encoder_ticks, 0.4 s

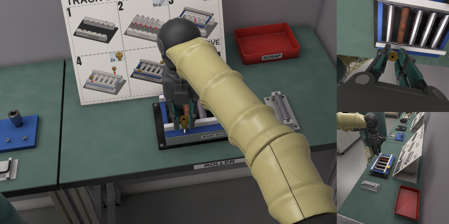R joints 118 34 81 112 114 88 -153, 619 -28 951, 0 0 -100, 75 -66 0, 22. Torso joints 430. Camera 219 -543 1700, 38 55 -74, 77 -63 -7
3389,2439,2973,3328,3345,3054,307,22,430

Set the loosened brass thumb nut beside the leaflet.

3415,2420,2967,3318,3372,3050,434,0,430
